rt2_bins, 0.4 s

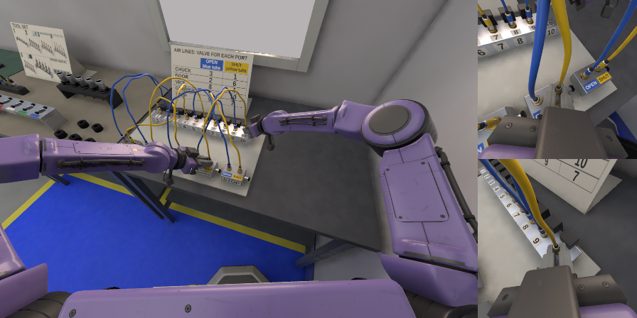R 702 -59 929, 57 45 -69, 63 -78 0, 11. L 527 107 929, 40 -60 -69, -84 -55 -1, 11. Base. Camera 119 -2 1488, 60 -2 -80, -3 -100 0

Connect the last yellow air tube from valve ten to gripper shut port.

0 129 128 132 128 128 128 254 128 128 132 128 128 128 255 128 128 128
